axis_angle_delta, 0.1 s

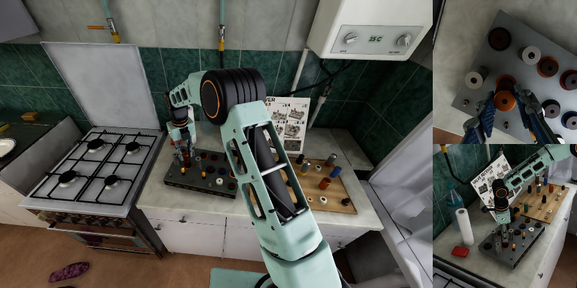R 531 338 125, 0 0 -100, 60 -80 -1, 31. Base. Camera 2 143 713, 72 7 -69, 10 -100 0

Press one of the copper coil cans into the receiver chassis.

position: 0.0 0.0 -0.3; rotation: 0.67 0.06 0.74 0.2; gripper: 0.0
base: 0.0 0.0 0.0
